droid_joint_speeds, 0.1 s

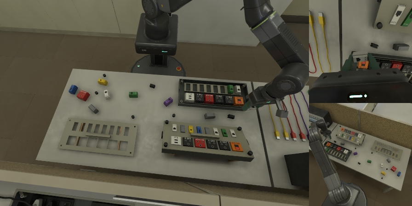R joints -50 61 51 0 68 38, 542 473 806, 1 0 -100, 21 -98 0, 44. Torso joints 380. Base. Camera 843 76 1430, -41 -6 -91, -10 99 -2

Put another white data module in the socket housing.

[-0.06, -0.30, 0.66, -0.01, -0.36, 1.86, 0.71, 0.000, 0.000, 0.000, 0.00]
